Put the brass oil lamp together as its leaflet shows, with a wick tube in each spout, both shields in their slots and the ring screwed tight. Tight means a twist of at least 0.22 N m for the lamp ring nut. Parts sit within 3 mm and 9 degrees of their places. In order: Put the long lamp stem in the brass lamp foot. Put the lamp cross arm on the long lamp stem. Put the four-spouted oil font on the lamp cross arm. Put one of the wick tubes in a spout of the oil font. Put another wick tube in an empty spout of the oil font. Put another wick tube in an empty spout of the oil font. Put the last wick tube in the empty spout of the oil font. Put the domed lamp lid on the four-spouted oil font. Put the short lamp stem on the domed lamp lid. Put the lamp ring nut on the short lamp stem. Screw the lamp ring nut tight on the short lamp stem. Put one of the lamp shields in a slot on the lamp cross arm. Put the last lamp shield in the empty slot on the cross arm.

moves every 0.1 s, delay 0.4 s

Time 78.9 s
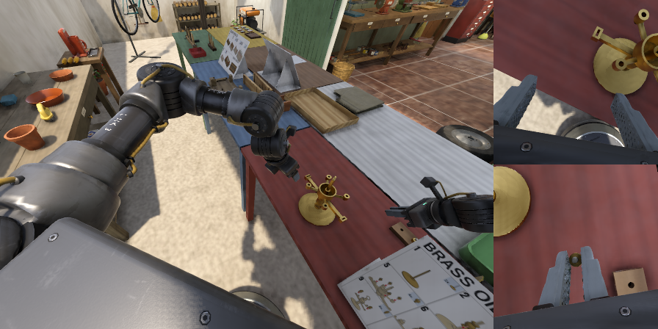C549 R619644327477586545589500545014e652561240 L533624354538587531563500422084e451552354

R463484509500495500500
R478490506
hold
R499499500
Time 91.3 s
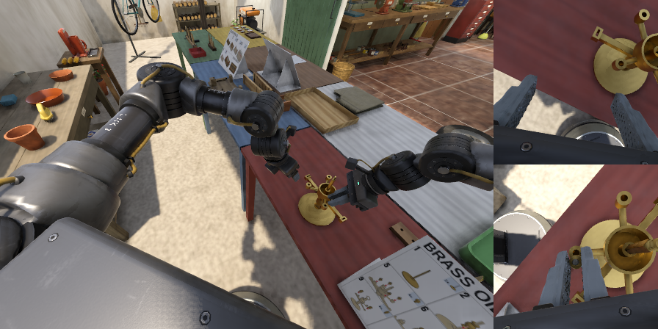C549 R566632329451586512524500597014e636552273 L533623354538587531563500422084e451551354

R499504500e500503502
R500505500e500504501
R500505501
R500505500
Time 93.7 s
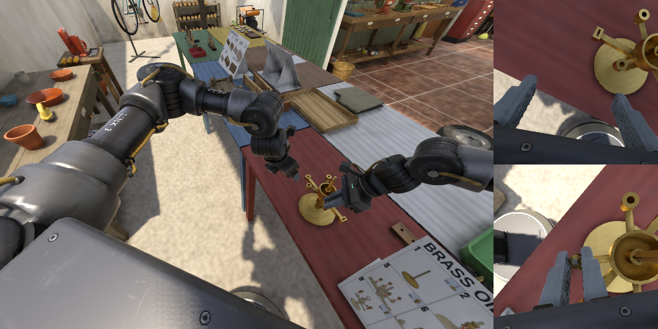C549 R564635328452587511524501597014e634554275 L533624354538587531563500422084e451551354

R500507499
R500508498
R499506498
R499503498
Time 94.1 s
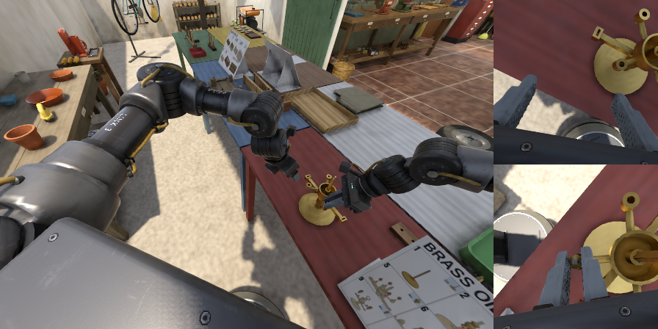C549 R564636328452587511524501597014e634554275 L533624354538587531563500422084e451551354

hold
hold
R500500500500500500500
hold
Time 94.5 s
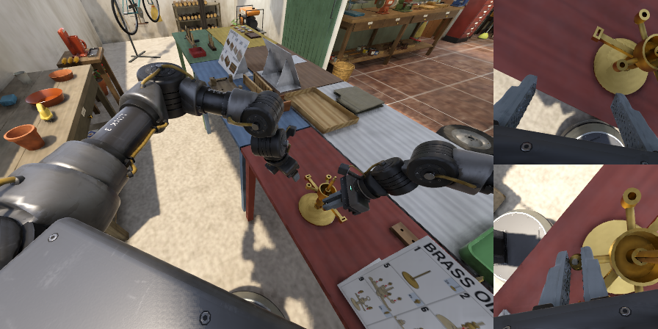C549 R564638328452587511524501597014e634555275 L533624354538587531563500422084e451551354

hold
hold
hold
R500500499500500500524
hold
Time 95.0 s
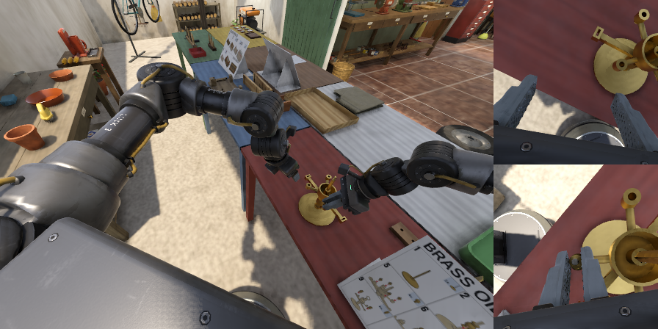C549 R564638328452587511524501597014e634555275 L533624354538587531563500422084e451551354

hold
hold
hold
hold
R502495499
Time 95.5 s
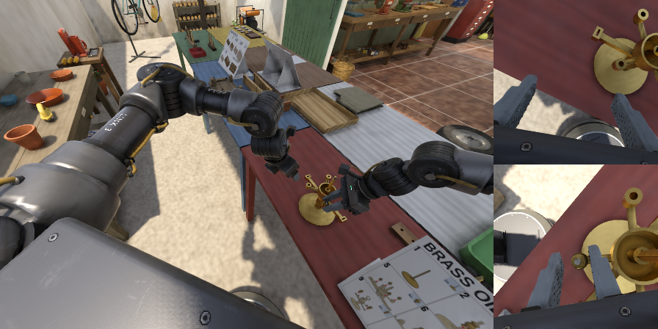C549 R564638328452587511524501597036e634555275 L533624354538587531563500422084e451551354

R508486497499500499500
R517480494499501499500
R527481491499502498500
R538491487500505498500
R550502484499508497500
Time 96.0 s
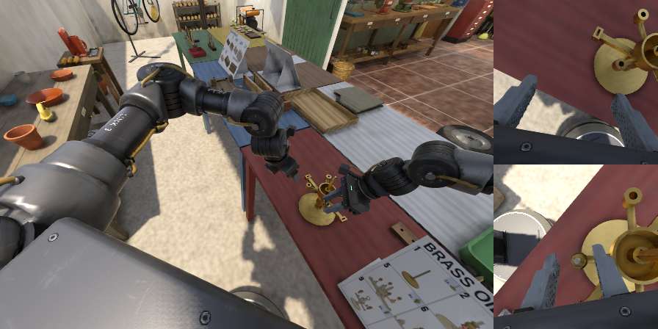C549 R564638328452587511524501597038e634555275 L533624354538587531563500422084e451551354

R558512481499511496500
R563517481498513495500
R563519480498515495500e519503462
R562520480497517495500
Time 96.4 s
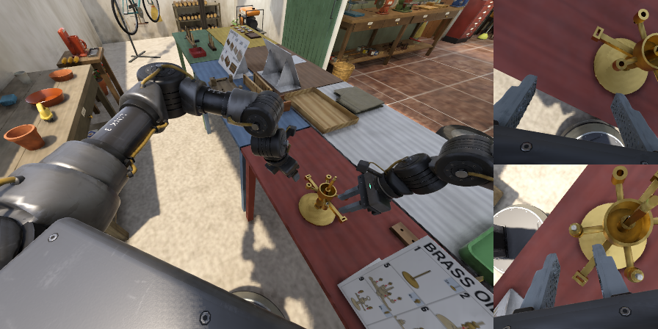C549 R576631324455588513528501596038e640550268 L533624354538587531563500422084e451551354

R562520479497517494500
R563522477496518494500
R563521477496518494500
R562522478496517495500
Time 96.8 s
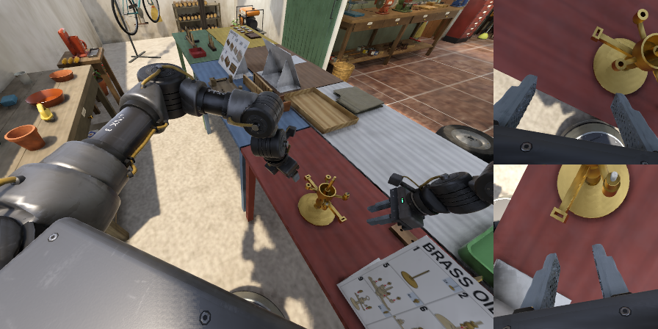C549 R596637318461591517542501591038e648552254 L533624354538587531562500422084e451552354

R561522479496516495500
R562523478496514495500
R558521479497512496500
R553519480497510497500
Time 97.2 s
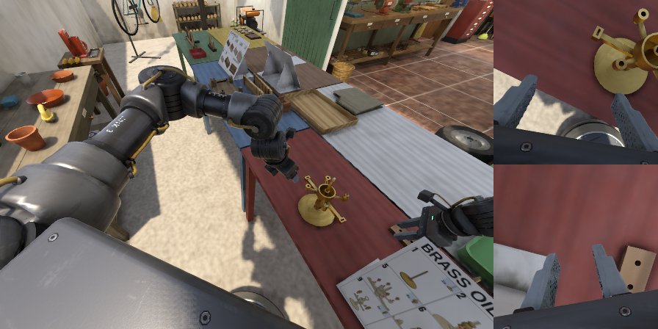C549 R624648309474594521565501576038e653556241 L533626354538587531563500422084e451553354

R542514485498507498500
R523507492
R507502498500501499500
hold
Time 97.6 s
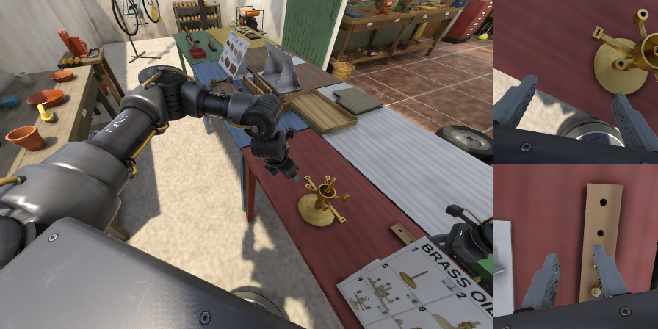C549 R647656301482596520577501563038e654558233 L533626354538587531563500422084e451553354

hold
R497510502
R496520504501500500500
R495525504
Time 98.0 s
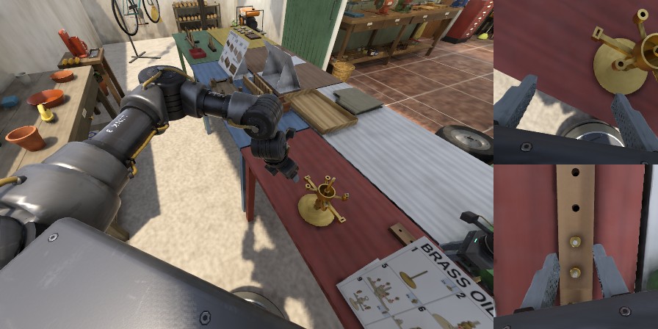C549 R655659298485597520580501560038e654560232 L533626354538587531563500422084e451553354

R496521504
R497517503
R497513503
R498507501
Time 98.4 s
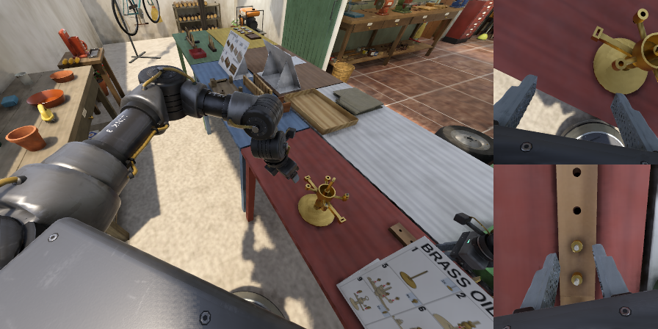C549 R654664299485597520580500560038e654562233 L533625354538587531563500422084e451553354

hold
hold
R500500500500500500462
hold
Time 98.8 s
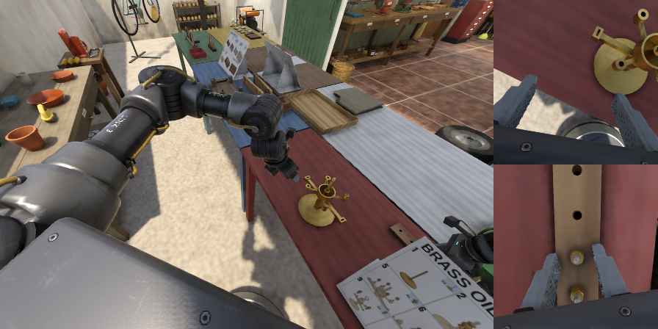C549 R653670300485597520580500560038e653566236 L533626354538587531563500422084e451553354

hold
hold
hold
hold
hold
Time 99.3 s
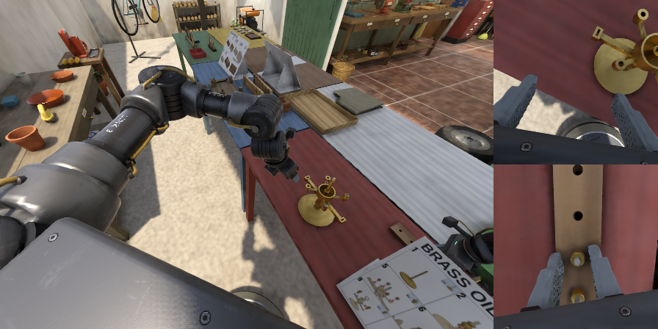C549 R653671300485597520580500559022e653567236 L533626354538587531563500422084e451553354

hold
R499493500
R499486500
R497478501
R495474502500499500500
R487472510500497500500
R478473519500494500500
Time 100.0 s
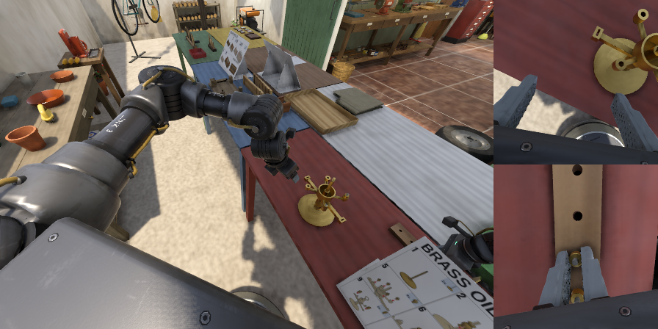C549 R653670300485597520580500559014e653566236 L533626354538587531563500422084e451553354

R467476528500491500500
R460478533500490500500
R455480536500488500500
R454481537499487500500e486490542
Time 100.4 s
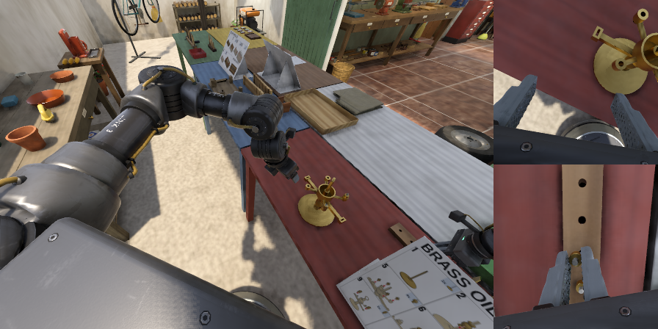C549 R651661301485597521580500561014e654562234 L533625354538587531563500422084e451553354

R454483538500486500500e483490544
R453485538500486501500e480491544
R453486538500485501500
R454488537500485500500
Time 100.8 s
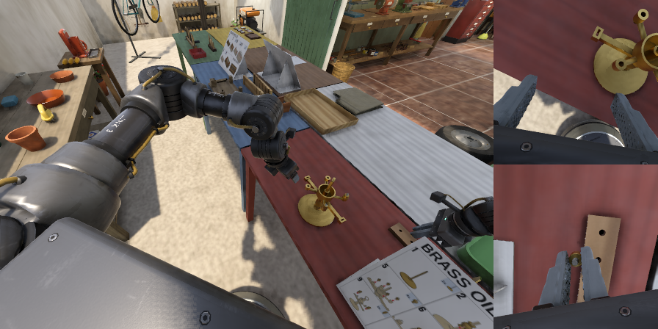C549 R639653311483597519573500569014e651558244 L533626354538587531563500422084e451553354

R456486537500485500500
R456485537500486500500
R455485538500486500500
R454486539500487500500
